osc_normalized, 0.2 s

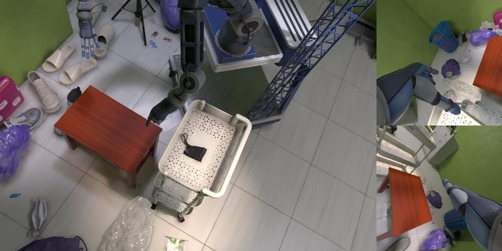R 785 -49 671, 3 17 -98, 15 97 17, 27, tips 47 87 62, 22 122 80, 4 131 84, -15 118 86. L 603 423 815, 0 1 -100, -94 -34 0, 60, tips 13 10 103, 12 -87 104, 6 -36 62, -9 -34 56. Camera 794 878 1842, -25 -35 -90, -95 28 16

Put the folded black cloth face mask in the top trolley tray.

[0.000, 0.000, 0.000, 0.000, 0.000, 0.000, 0.34, 0.000, 0.000, 0.000, 0.000, 0.000, 0.000, 0.000, 0.000, 0.000, 0.000, 0.000, 0.000, 0.212, -0.148, 0.080, -0.011, 0.004, -0.206, -0.48, 0.000, 0.000, 0.000, 0.000, 0.000, 0.000, 0.000, 0.000, 0.000, 0.000, 0.000, 0.000]
